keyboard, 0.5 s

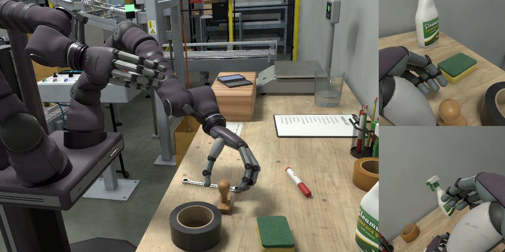R -104 177 807, 84 42 35, 44 -14 -89, 114, tips 15 -24 137, 21 109 141, 4 109 141, -13 110 136, -28 111 118. L 59 450 732, -18 79 -58, -88 12 45, 74, tips 15 6 140, 21 -83 140, 4 -84 140, -12 -86 136, -27 -89 121. Camera 519, -2 37 93, 100 7 0

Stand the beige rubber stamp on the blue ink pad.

L> x18 thumb 0 -8 0 index 0 3 0 middle 0 3 0 ring 0 4 0 little 0 5 0
